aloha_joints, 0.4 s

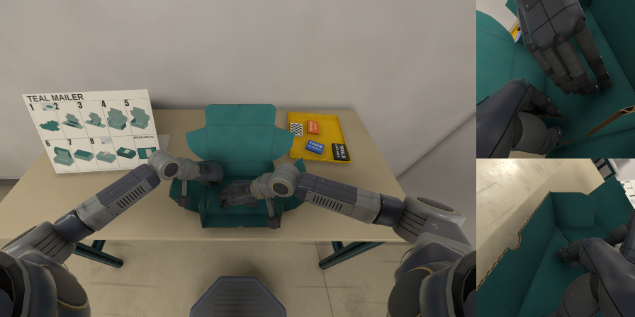R joints 43 55 -105 100 64 -46 -34, 390 -4 865, 18 1 -98, 1 100 1, 96, tips 15 -9 123, 21 103 125, 4 104 125, -12 103 122, -28 102 104. L joints 55 50 -95 96 63 -52 -41, 468 90 877, 22 4 -98, -27 96 -2, 0, tips 14 -41 123, 20 -53 125, 2 -52 125, -12 -51 121, -28 -50 109. Torso joints 638. Base. Head 0 52. Camera 105 -2 1492, 62 0 -79, 0 -100 0
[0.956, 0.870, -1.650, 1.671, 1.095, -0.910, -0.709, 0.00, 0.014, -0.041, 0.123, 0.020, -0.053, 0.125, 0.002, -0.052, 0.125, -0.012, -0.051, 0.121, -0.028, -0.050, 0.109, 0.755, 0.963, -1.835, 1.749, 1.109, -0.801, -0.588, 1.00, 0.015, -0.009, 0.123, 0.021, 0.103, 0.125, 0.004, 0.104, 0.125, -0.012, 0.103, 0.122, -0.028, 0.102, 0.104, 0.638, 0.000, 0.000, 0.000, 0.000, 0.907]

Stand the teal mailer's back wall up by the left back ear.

[0.961, 0.865, -1.651, 1.655, 1.103, -0.910, -0.714, 0.00, 0.023, -0.073, 0.106, 0.020, -0.037, 0.117, 0.005, -0.041, 0.120, -0.012, -0.047, 0.120, -0.028, -0.048, 0.108, 0.763, 0.977, -1.830, 1.760, 1.116, -0.821, -0.580, 0.94, 0.018, -0.005, 0.124, 0.021, 0.099, 0.126, 0.004, 0.101, 0.125, -0.012, 0.103, 0.122, -0.028, 0.102, 0.104, 0.637, 0.000, 0.000, 0.000, 0.000, 0.906]
